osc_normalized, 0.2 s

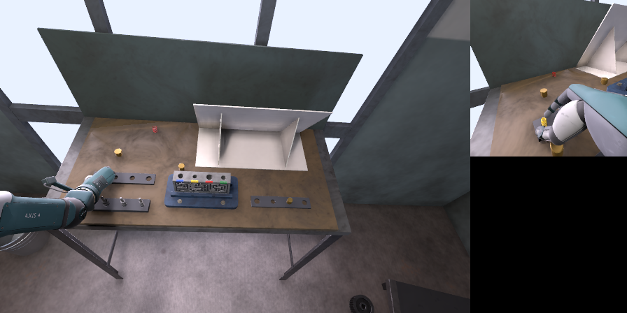R 676 22 887, 49 50 -71, 71 -70 0, 11, tips 15 28 124, 15 66 126, 6 44 74. Base. Camera 230 -362 1638, 59 -8 -80, -1 -100 9

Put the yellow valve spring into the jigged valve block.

[0.000, 0.000, 0.000, 0.000, 0.000, 0.000, 0.87, 0.000, 0.034, 0.000, 0.007, -0.042, -0.006, 0.000, 0.000, 0.000, 0.000, 0.000, 0.000]
